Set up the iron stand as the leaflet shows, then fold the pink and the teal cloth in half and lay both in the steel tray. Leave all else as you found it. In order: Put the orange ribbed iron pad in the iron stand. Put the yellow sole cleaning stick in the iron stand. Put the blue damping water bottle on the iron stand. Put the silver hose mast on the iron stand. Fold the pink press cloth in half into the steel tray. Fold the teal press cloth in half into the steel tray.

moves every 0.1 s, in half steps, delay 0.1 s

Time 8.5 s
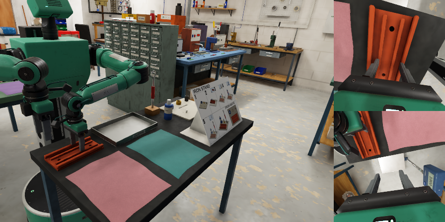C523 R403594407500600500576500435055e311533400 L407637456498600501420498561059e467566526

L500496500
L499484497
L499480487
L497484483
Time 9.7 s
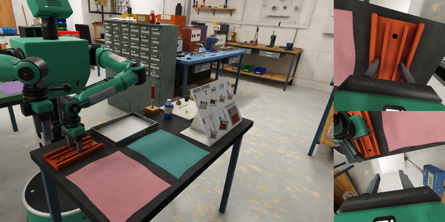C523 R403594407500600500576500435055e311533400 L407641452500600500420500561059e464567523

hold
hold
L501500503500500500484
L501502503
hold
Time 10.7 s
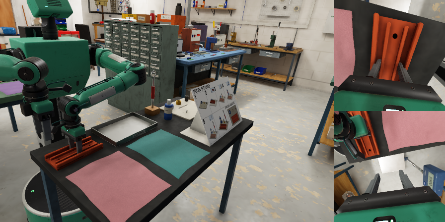C523 R403594407500600500576500435055e311533400 L407641452500600500420500561048e464567523

L507444512
L516420520e521450519
L530406534
L541406547
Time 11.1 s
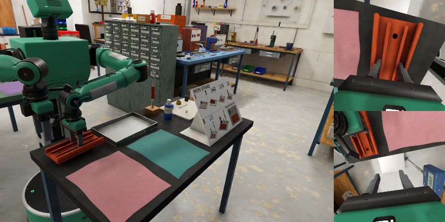C523 R403594407500600500576500435055e311534400 L409629454500600500421500561047e469558527

L553414554
L561424560
L566430563
L568434564e542464578
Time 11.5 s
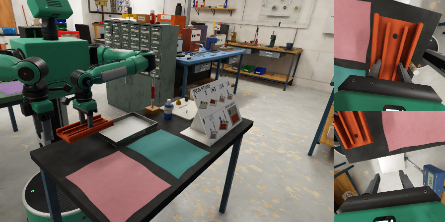C523 R403594407500600500576500435055e311533400 L419614464500600500421500561047e476551538

L571436566e540466584
L573440568e535470585
L577446568
L578448566
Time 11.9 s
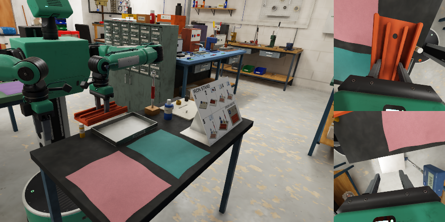C523 R403594407500600500576500435055e310533400 L436600479500600500421501561047e486543561

L580452568
L580454568500502500500
L581458570e513488593
L582460571
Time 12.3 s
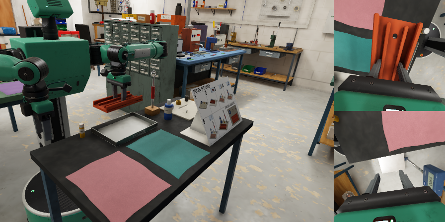C523 R403594407500600500576500435055e310533400 L451591491500600499421501562047e490542576

L583462570
L583468570
L585472571501500498500
L585476571e494502578
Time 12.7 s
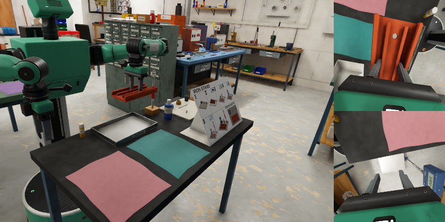C523 R403594407500600500576500435055e310533400 L468584506500600499422501562047e491541596

L585480571e492504574
L584484573500500500500e490508570
L583490574e488514564
L583494574e487514559
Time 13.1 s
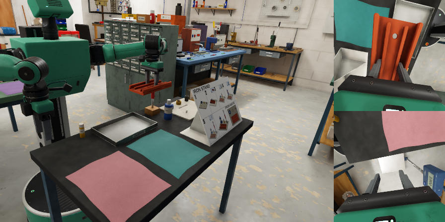C523 R403594407500600500576500435055e310533400 L487581521500600499422501562047e490542613

L583500574501502498500e487514552
L581506573e487516549
L580512575e486518546
L577516575500500500500e485516545
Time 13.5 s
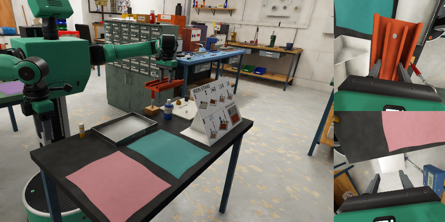C523 R403594407500600500576500435055e311533400 L505581536501600500423501563047e486546626

L574524576e485518541
L573530575e486518536
L571536574e487516530
L567542573e489514524
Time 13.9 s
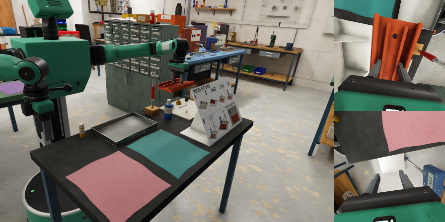C523 R403594407500600500576500435055e311533400 L521587552500600499423500563047e483550636

L562548573501500498500
R497498501 L559552570
L556558568500502500500
L551564568
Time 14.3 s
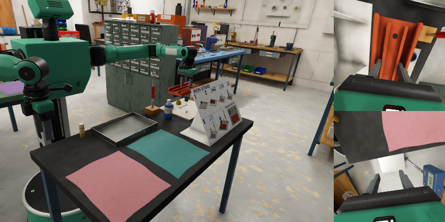C523 R404593407500600500576500435055e310534400 L536598568500600500423500564047e480554642

L546568564
L543572562501500498500
L536572558e501512503
L531570552e500510500
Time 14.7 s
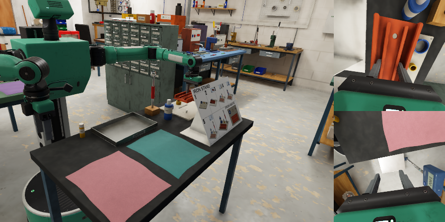C523 R404593407500600500576500435055e311534400 L547614582500600500423500564047e478558645

L521554538e501508498
L511534524
L503512509
hold
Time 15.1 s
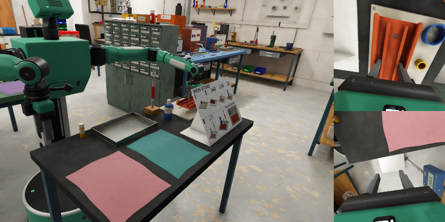C523 R404594407500600500576500435055e311533400 L552626590500600500423500564047e478560646

hold
L496494499
hold
L498498499
L501502496
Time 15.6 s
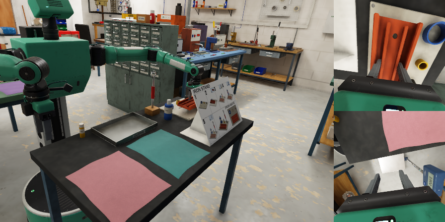C523 R404594407500600500576500435055e311533400 L552627591500600500423500564047e478560646

L500510493
L498518492
L499524494
L498526496
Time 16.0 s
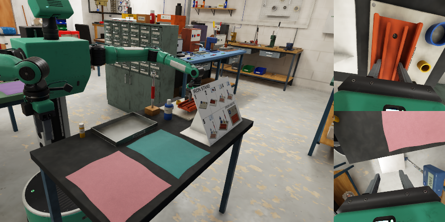C523 R404594407500600500576500435055e311533400 L553631590500600500423500564047e479561644

L497526501
L497524501
L497516501
L496508499
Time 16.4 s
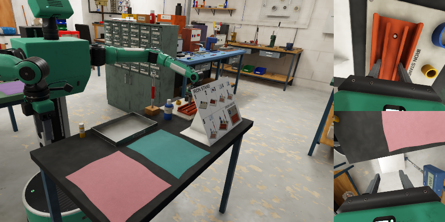C523 R404594407500600500576500435055e311533400 L553637590500600500423500564048e479562644

hold
hold
L497502501502500501490
hold
hold
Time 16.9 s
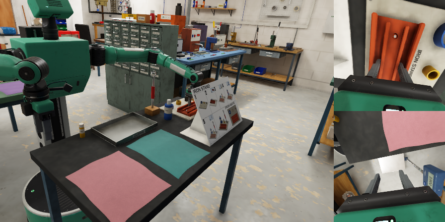C523 R403594407500600500576500435055e311533400 L553638590501600500423501564051e479563644

hold
hold
L497504501502500501510
L497504501500500500509
hold
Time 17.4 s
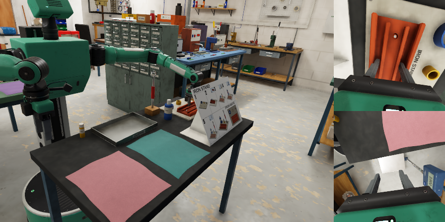C523 R403594407500600500576500435055e311533400 L553638589501600500423501564061e479563644

L496500499
L495490497
L490474493
L479450481
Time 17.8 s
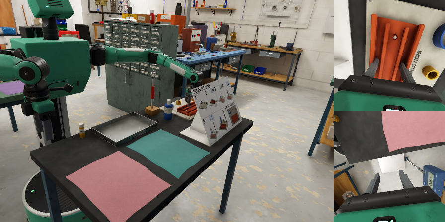C523 R404594407500600500576500435055e311533400 L553637589500600500423501564060e479563644

L464434467
L449430447
L438434435500500500496e504482498
L432438429e504482491
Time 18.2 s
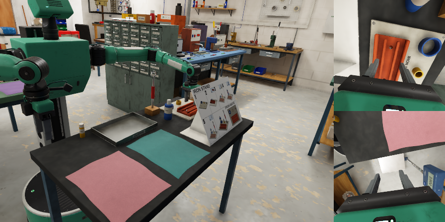C523 R403593407500600500576500435055e311533400 L545624581501600500423501564060e478560646

L429442429e507484486
L427446430499498502500
L426444427
L424446426500498500500
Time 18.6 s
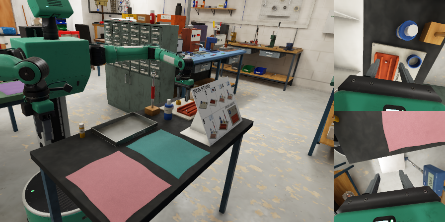C523 R403594407500600500576500435055e311533400 L530612566501600500423501563056e478557645

L422450426
L421454428e519484464
L421456428499498502500e520482458
L418458429e521480454
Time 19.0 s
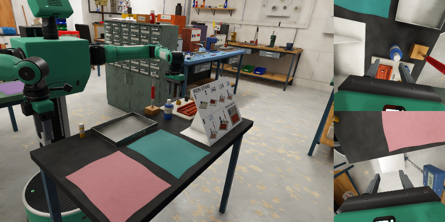C523 R404593407500600500576500435055e311533400 L514602550501600500422501563056e482554639

L417460430e522482449
L414462431e523482441
L414466431499498502500e522478435
L411470431
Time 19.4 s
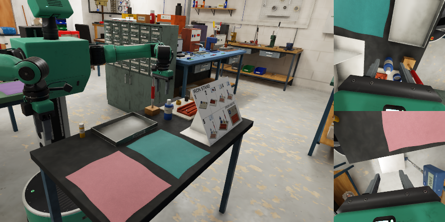C523 R403594407500600500576500435055e311533400 L496594535501600500422501562056e486550629

L409472435500498500500
L405478437500498500500
L405482437
L404486439499498502500e511478418
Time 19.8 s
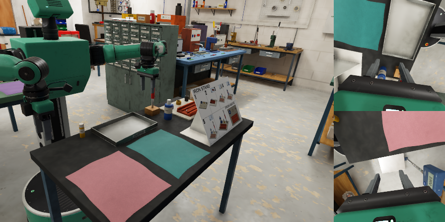C523 R403594407500600500576500435055e311533400 L474589519501600500420501561056e491545610

L402490442e507478413
L400498445e504482411
L397506449e500488406
L397512453499498502500e495492406
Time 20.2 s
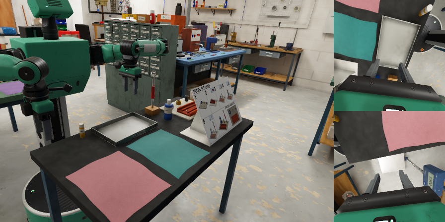C523 R403594407500600500576500435055e311533400 L456588508501600500420501560056e491541596

L397518456e491494405
L397528460e487496405
L397534463500498500500e483502402
L401544468
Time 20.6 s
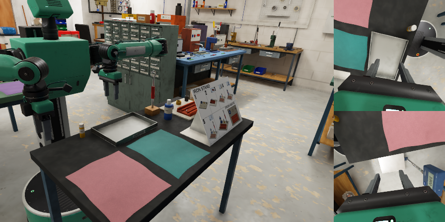C523 R403594407500600500576500435055e311533400 L431594498501600501419500559056e489539570

L403552472
L410560476
L413568478497500501500
L425572479
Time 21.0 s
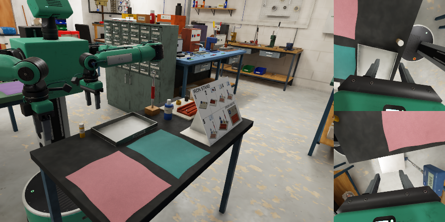C523 R403594407500600500576500435055e311533400 L414605493501600501419500558056e484543555

L436570481e471536435
L454556486
L472538491
L487518498
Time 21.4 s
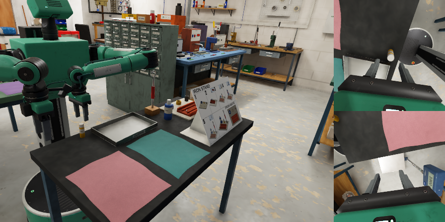C523 R403594406500600500576500435055e311534400 L402619488501600500419501558056e478550540

L496506502
hold
hold
L501504503
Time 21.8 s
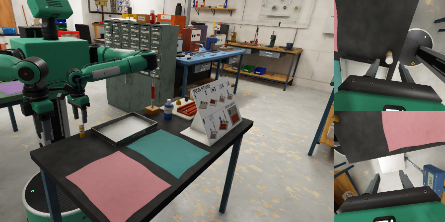C523 R403594407500600500576500435055e311533400 L401621488501600500419501558056e477552539

L501514503
L502526504
L502536504
L502540504
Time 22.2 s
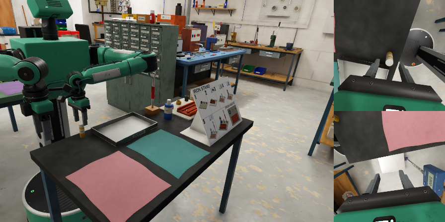C523 R403594407500600500576500435055e311534400 L401625488501600500419501558056e477554538

L501538503
L501528503
L501518503
hold
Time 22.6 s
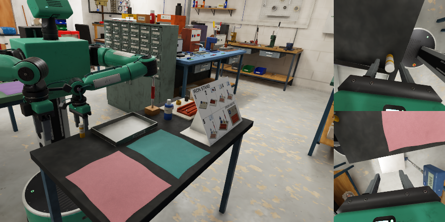C523 R403594407500600500576500435055e311534400 L402632488501600500419501558056e477559538

L499502502
hold
hold
L499500504499500502462
hold
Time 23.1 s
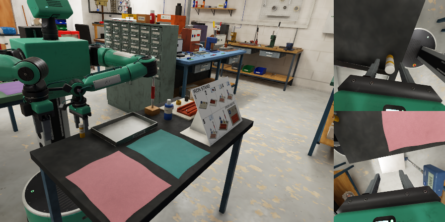C523 R403594407500600500576500435055e311534400 L402633488501600500419501558056e477560538

L501500503
hold
hold
L499498502500500500494
L501486503
